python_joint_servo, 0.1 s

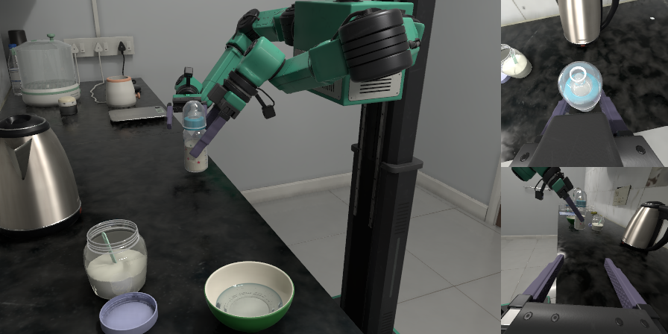R joints 74 88 -119 103 3 55 -134, 400 -192 104, 26 94 -23, 96 -27 0, 80. L joints 100 51 -118 144 36 -75 98, 448 71 134, 64 -8 -77, -13 -99 0, 48. Torso joints 781. Camera 656 912 441, -34 -86 -38, -93 37 0
right.servo_j([1.290, 1.536, -2.080, 1.794, 0.046, 0.959, -2.343])
right.gripper.move(0.080)
left.servo_j([1.750, 0.886, -2.055, 2.510, 0.626, -1.303, 1.712])
left.gripper.move(0.048)
torso.move(0.781)

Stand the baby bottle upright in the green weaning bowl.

right.servo_j([1.281, 1.540, -2.065, 1.797, 0.041, 0.959, -2.336])
left.servo_j([1.517, 0.945, -1.838, 2.520, 0.584, -1.400, 1.622])
left.gripper.move(0.044)
torso.move(0.779)
